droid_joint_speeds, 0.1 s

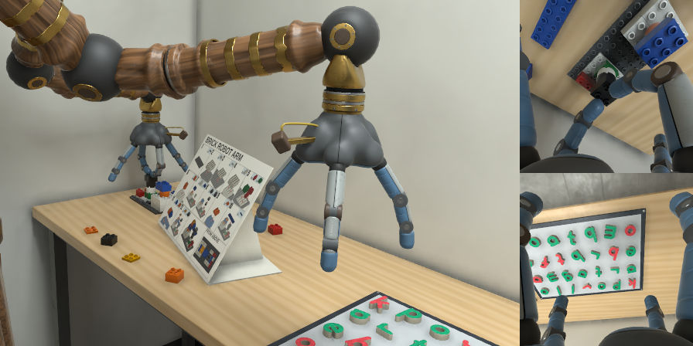R joints -73 50 77 95 -50 -103 -103, 630 28 269, 0 0 -100, 0 100 0, 195, tips 0 -110 179, 109 0 179, 0 109 179, -109 0 179. L joints -37 -45 92 80 46 -84 76, 19 845 90, 0 0 -100, 74 -67 0, 18, tips 0 19 162, 133 0 168, 0 -19 163, -133 0 167. Torso joints 584. Base. Camera 635 -711 540, -16 96 -25, 98 17 5

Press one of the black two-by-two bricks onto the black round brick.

[0.00, 0.00, 0.00, 0.00, 0.00, 0.00, 0.00, 0.00, 0.000, 0.000, 0.000, 0.000, 0.000, 0.000, 0.000, 0.000, 0.000, 0.000, 0.000, 0.000, 0.07, -0.03, 0.00, 0.15, 0.02, -0.11, 0.04, 0.90, 0.000, 0.000, 0.000, 0.000, 0.000, 0.000, 0.000, 0.009, -0.002, 0.000, 0.000, 0.000, 0.001, 0.000, 0.000, 0.00]
